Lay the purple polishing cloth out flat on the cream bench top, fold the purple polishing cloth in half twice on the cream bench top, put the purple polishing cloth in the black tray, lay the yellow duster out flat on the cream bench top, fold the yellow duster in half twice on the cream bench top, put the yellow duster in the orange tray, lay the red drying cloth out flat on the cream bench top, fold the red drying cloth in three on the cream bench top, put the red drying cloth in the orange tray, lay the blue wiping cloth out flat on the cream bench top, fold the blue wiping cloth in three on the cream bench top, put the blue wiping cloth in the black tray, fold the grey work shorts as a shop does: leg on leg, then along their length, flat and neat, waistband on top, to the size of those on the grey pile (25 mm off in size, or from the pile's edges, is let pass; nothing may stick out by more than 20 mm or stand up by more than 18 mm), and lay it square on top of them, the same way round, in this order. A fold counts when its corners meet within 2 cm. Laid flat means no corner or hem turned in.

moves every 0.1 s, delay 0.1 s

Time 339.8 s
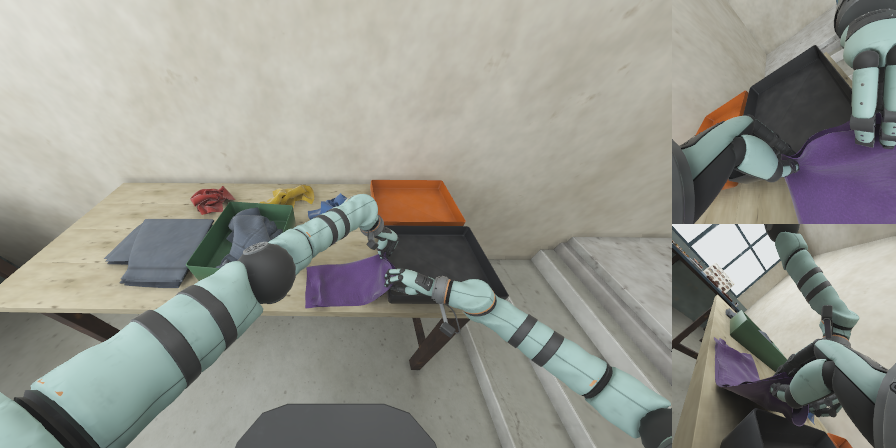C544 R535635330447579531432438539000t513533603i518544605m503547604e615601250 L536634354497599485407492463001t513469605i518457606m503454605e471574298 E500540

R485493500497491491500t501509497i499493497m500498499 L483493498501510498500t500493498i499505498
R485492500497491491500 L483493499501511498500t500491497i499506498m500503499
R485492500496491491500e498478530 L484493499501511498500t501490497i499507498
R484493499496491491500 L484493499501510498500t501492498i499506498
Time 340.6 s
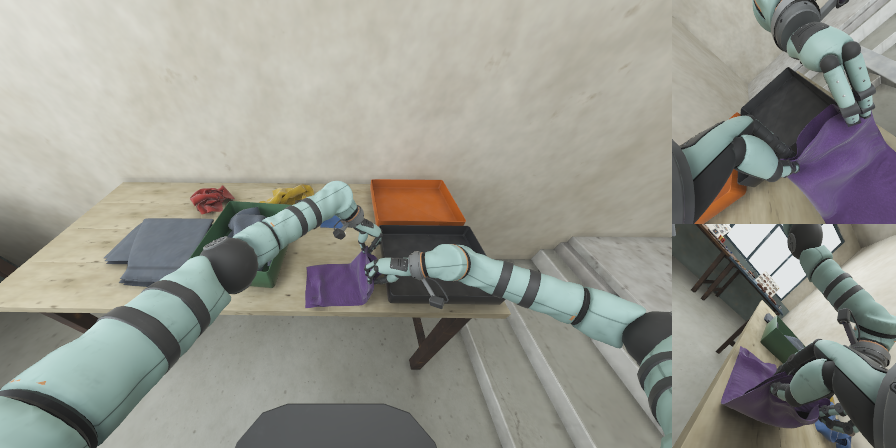C544 R523629329465593511410464523000t513533603i518544605m503546604e614581275 L523628354499600490400498493000t513469605i517458605m504455605e455576303 E500540

R484497498498491491500 L483498499502511498500i499510496m500504498
R483502498499491491500 L483502499503511498500
R482504498499491492500 L484504498503511498500
R483504498499491492500 L484505498503512498500
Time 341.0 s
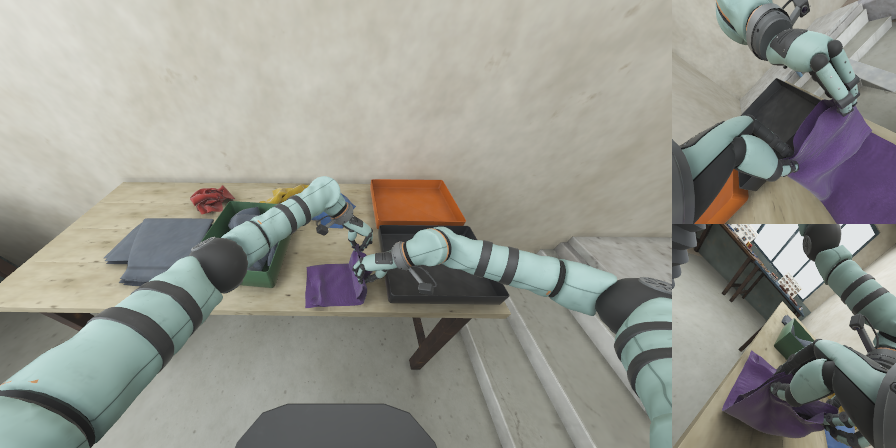C544 R517628329477597504403477511000t513534603i518544605m503546604e607576285 L516627354501600494400501509000t512468605i517457606m503456605e450577303 E500540

R483505498500491491500 L483505499504512498500
R483505498500490491500 L483506499504512498500
R483505499500490492500 L482506498504512499500
R483505499500491492500 L482506499504511499500
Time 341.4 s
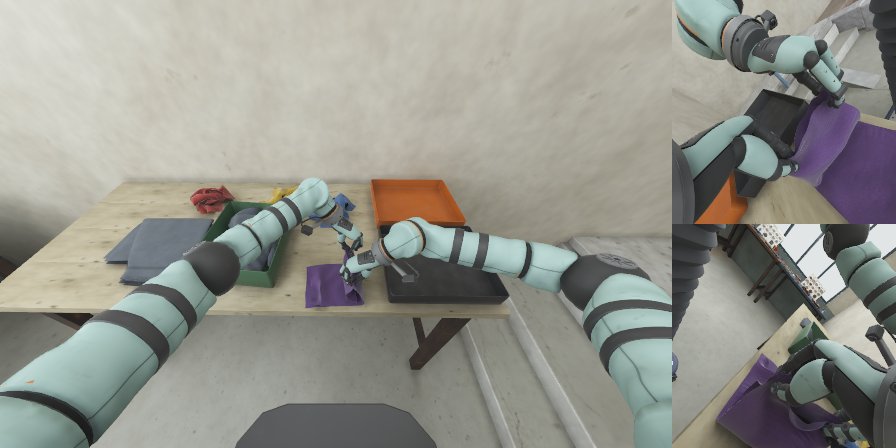C544 R510630328490599501401490497000t512534603i518544605m503546604e598574294 L509629353504600499404504527000t512468605i517457606m503456605e447579303 E500540

R483506499501492492500 L483507499503511498500
R484508498501492493500 L484508499503511498500
R485509498501492494500 L485509499503510498500
R485510498501493495500 L485511499502510498500
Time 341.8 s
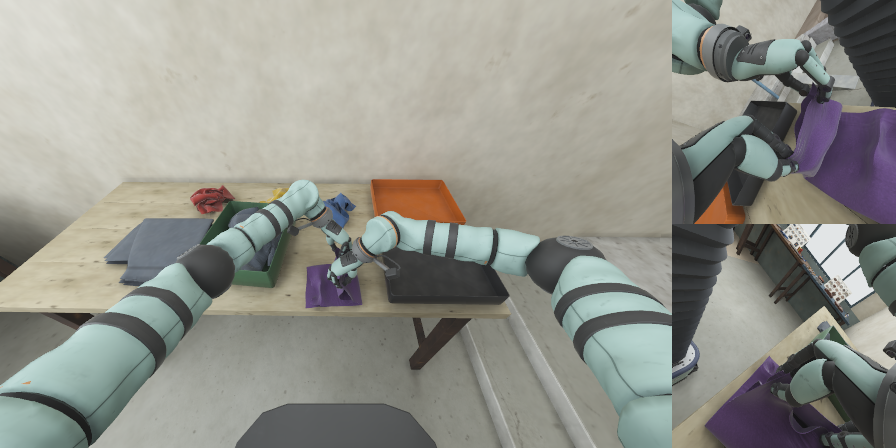C544 R503633328501600501401501484000t512534603i518544605m503546604e587572300 L502632353507600504410505544000t512468605i517457606m503456605e444580302 E500540

R485510497501493495500 L485511499502510498500
R485510497502493495500 L485510500502510498500
R485510497502494495500 L485509500502510498500
R486510497501494495500 L486509499502509498500
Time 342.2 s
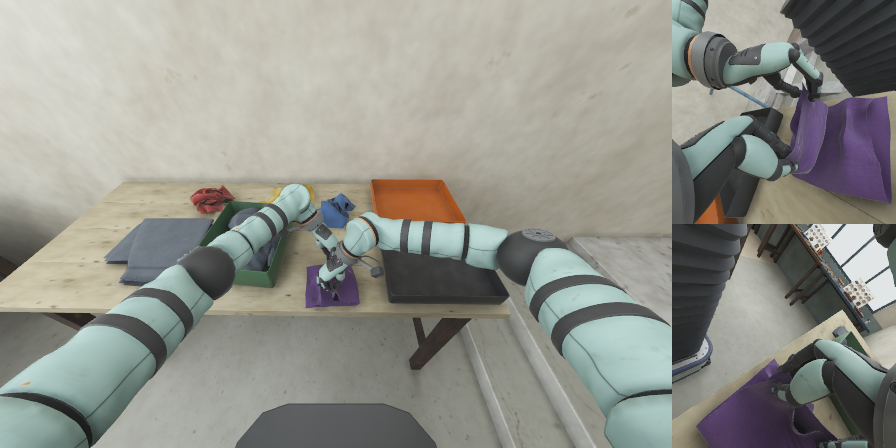C544 R497637328509600503404510473000t512534603i518544605m503546604e577572304 L495636353512599505418506557000t513468605i517457606m503456605e445581302 E500540

R489508497501494497500 L488508499502507499500
R492506496501496498500 L492506500501505499500
R495503496 L496504500500503500500
L499501499
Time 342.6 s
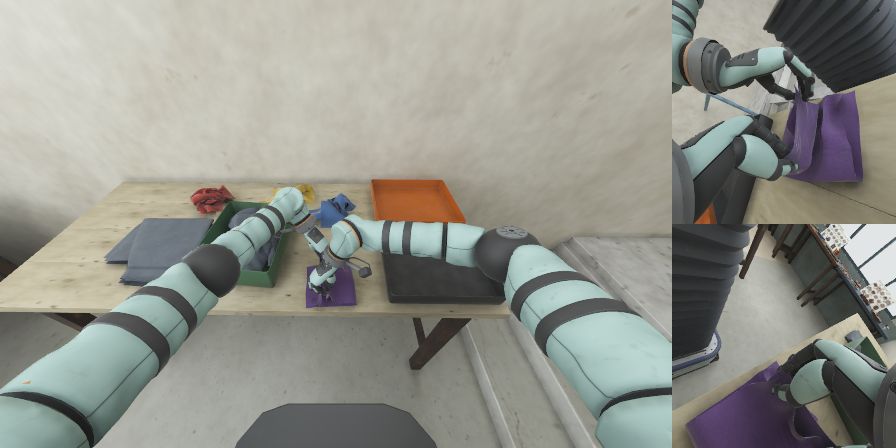C544 R492640328515599506407516466000t511534603i518544605m503546604e569572305 L490639353516599506425508566000t513468605i517456606m503456605e448579302 E500540

hold
R500501498
R500501498500500500500 L499500499501500500500
R498502498500499499500 L498501499501499500500
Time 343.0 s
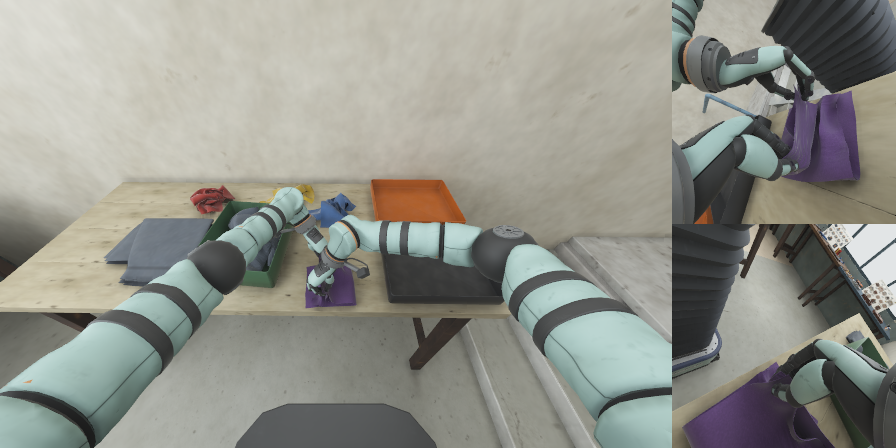C544 R492640328515599506408516465000t511533603i518544605m503546604e568572305 L490640353515599505426508567000t513468605i517456606m503456605e450578303 E500540

R496504498501499498500 L496503498501498500500
R495506497501498498500 L494505497501498500500
R493507497501498497500 L492506496501498500500
R492507498502498496500 L491506496501497499500
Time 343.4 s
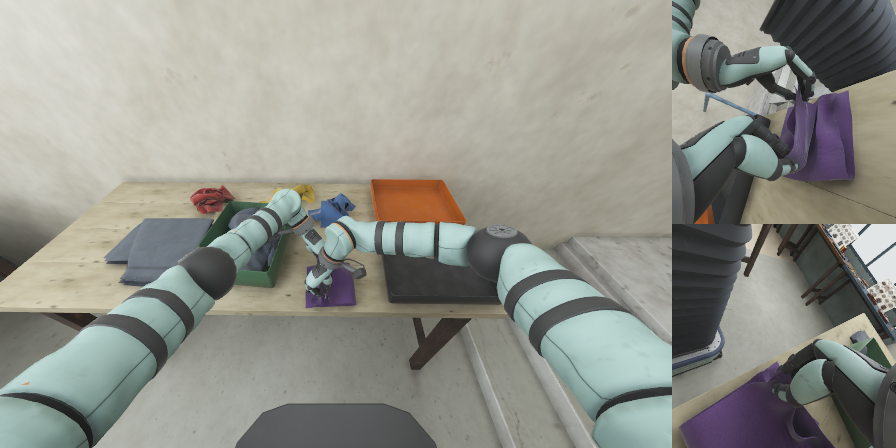C544 R491642328518598507409519464000t511533603i518544605m503546604e565572306 L488641353515599507425507566000t513468605i517456606m503456605e444582302 E500540

R492507497502497496500 L491507495501497499500
R493506498502497497500 L491507495501497499500
R493507499502498497500 L491506496501497499500t501490497i500508497m500503499
R493508499502498496500 L493507497502497499500t501493498i500506498m500502499
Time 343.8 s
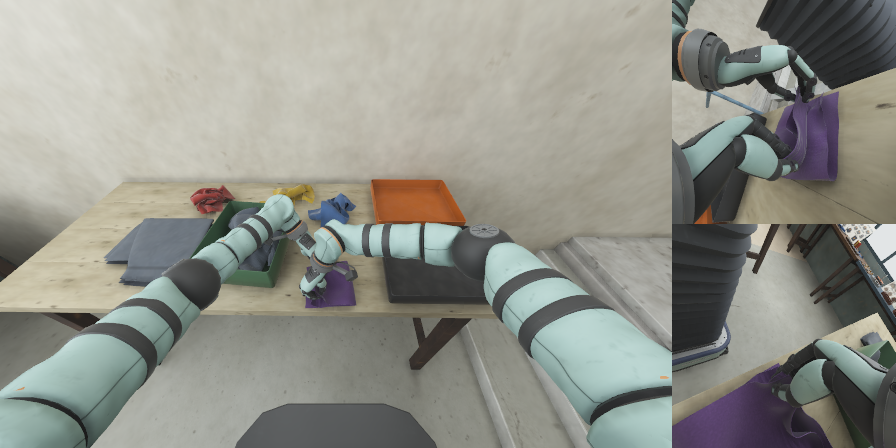C544 R488644327523597511412526461000t511534603i518544605m503547604e559572306 L484643351516598509422507563000t513468605i517457606m503456605e436587299 E500540

R493508499502497495500 L493508497
R493509498503497495500 L493508497501498499500e492502497
R494509498503497495500 L494508498501498499500i500507498
R495507498502498496500 L496507498501499499500
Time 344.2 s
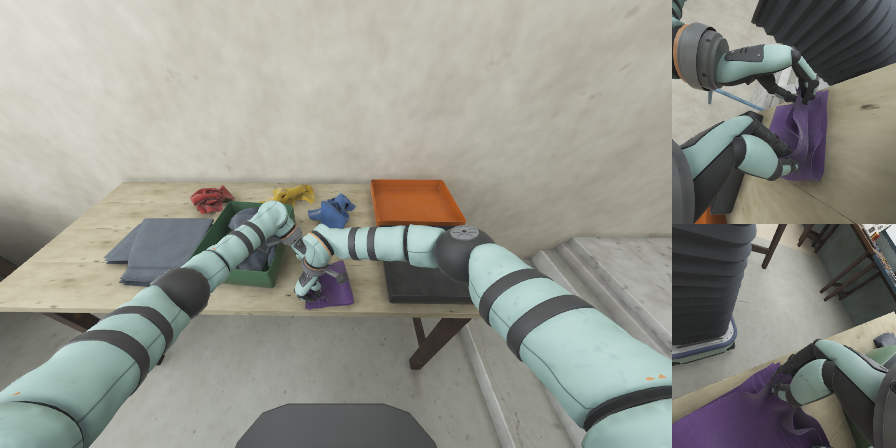C544 R485648327530594515415533458000t511534603i518544605m503547604e551572305 L481647351517598512420507560000t513468605i517457606m503456605e431590297 E500540

R497506498502499498500 L496506498501499499500
R499504499501499499500 L498503499
hold
hold
